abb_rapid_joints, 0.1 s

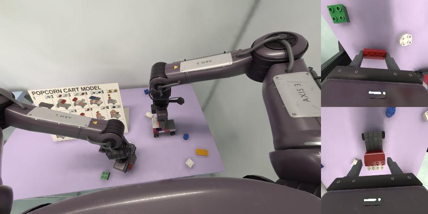R joints 101 19 -112 99 -70 7 79, 452 -48 131, 1 0 -100, -100 -2 -1, 75. L joints 89 33 -126 127 -60 -21 64, 282 127 29, 0 0 -100, 91 -41 0, 63. Torso joints 721. Base. Camera 131 -8 664, 60 -7 -80, -12 -99 0
T_ROB_R: MoveAbsJ [101.1,18.7,-112.3,99.3,-69.9,6.7,78.8], vmax, fine, tool0;
T_ROB_R: g_MoveTo 74.9;
T_ROB_L: MoveAbsJ [89.5,33.4,-125.5,127.4,-60.2,-21.4,64.4], vmax, fine, tool0;
T_ROB_L: g_MoveTo 62.9;
Set_torso [721.4];
Set_base [0.0,0.0,0.0];

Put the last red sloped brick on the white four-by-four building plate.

T_ROB_R: MoveAbsJ [106.3,22.1,-112.9,105.2,-70.1,9.7,81.8], vmax, fine, tool0;
T_ROB_R: g_MoveTo 47.9;
T_ROB_L: MoveAbsJ [95.3,32.6,-122.2,130.1,-63.9,-14.8,59.3], vmax, fine, tool0;
T_ROB_L: g_MoveTo 49.9;
Set_base [0.0,0.1,0.0];
